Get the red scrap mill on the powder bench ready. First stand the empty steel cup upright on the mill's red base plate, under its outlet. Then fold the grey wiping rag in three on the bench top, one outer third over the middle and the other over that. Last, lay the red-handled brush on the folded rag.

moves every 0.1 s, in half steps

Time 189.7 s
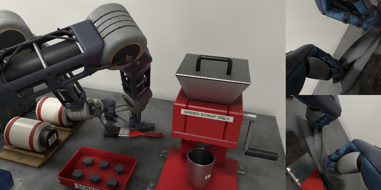C526 R491634462501599510492490599000t514533605i520541605m503539606r490538602e485530378 L469635476506588547453544424000t512468605i518458605m503459607r490462603e419537404

R503492504498494500500 L496494503486502503500t501505499i500488502m500489500r499485501
R502492502496494501500 L498496500486502503500t501514500i500484501m500479501r499481500
R502492500496494501500 L498498502486502501500t500516499i499482499m501485499r500481500e482488522
R502492500498494498500 L497500505484502501500t500511500m500490499r501490499
R504494499498494498500 L497500505484500503500i500494499r501495499
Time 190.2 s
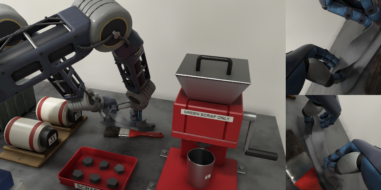C526 R492633463501600508487493599000t514533605i520541605m503539606r490538602e478525386 L468635477505593536451534420026t513480605i518442606m503441606r489441603e416534409

R504494499496494501500 L498498502486500503500i500498500
R502492500496494501500 L498498502486502503500m500499500r500499500
R502492500496494501500 L496500503484502501500
R502492502498494500500 L497500505484500501500
R502494500498494498500 L498498502486500503500
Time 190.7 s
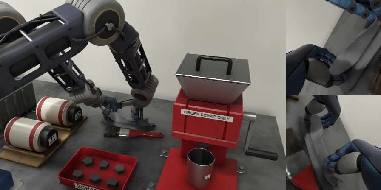C526 R494631463500600504481496598000t514533605i520541605m503539606r490538602e474524391 L468636478503597522450521416032t513483605i518438605m503439606r489438602e414533411

L500498500492502502500
hold
hold
hold
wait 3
L497494496494500501500t500494500i500505500m500506500r500505500
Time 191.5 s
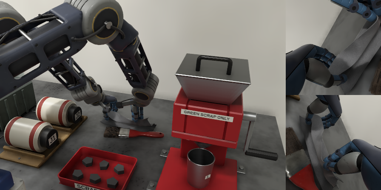C526 R494631463501600504479497598000t514533605i520541605m503539606r490538602e473524392 L468636478503598517449516416032t513483605i518438605m503439606r489438602e414533410

L497490494488502502500
L498488492488504502500i500505500m500506500r500505500
L498488492490506502500t500495500i500505500m500506500r500505500
L499492496490506502500t500496500i500505500m500506500r500505500
L500494500490504502500t500496500i500505500m500506500r500505500
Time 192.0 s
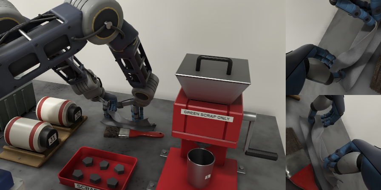C526 R494631463501600504479497598000t514533605i520541605m503539606r490538602e473524392 L468634477501600507446506416016t513475605i518446605m503448606r489446602e416532407

L500496498492504502500t500495500i500505500m500506500r500505500
L498494500494504501500t500495500i500505500m500506500r500505500
L498494502494502499500t500495500i500505500m500506500r500505500
L498496500494500499500t500495500i500506500m500506499r500505500
L496498501t500495500i500506500m500507499r500505500
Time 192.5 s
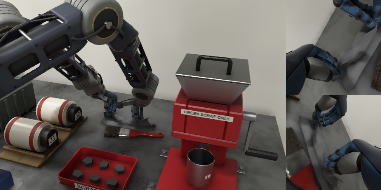C526 R494631463501600504479497598000t514533605i520541605m503539606r490538602e473524392 L468633477500600500444500417002t513469605i518453606m503457606r489453602e418534405

Lt500494499i500506499r500506500
Lt500492499i500508498r500506500
Lt500493498i500505498r500505500
Lt501487496i499508497m501506497
Lt501481493i498511496m501509496
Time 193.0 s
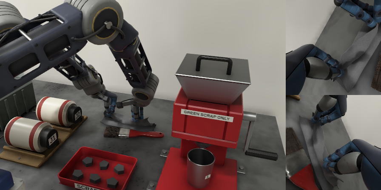C526 R494631463501600504479497598000t514533605i520541605m503539606r490538602e473524392 L468633477500600500444500417000t513470606i518457606m502458607r489461603e418534405

Lt501478493i499510496
Li499510496
hold
Lt502479492m503509495
Li499512495
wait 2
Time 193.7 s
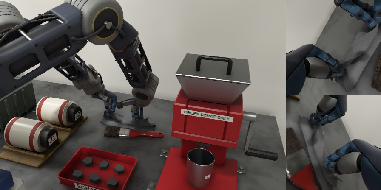C526 R494631463501600504479497598000t514533605i520541605m503539606r490538602e473524392 L468633477500600500444500417000t513469606i519456606m502457608r489461603e418534405

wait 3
L499500496
L499500494500502500500t500487495i498505498m501503497r500495500
L497498493t500501498i499494500m501493498r499487500
L495496493498500500500t499510499i499487500m501486498r500482500
L497498493t499512499i499486499m501487499r500488500
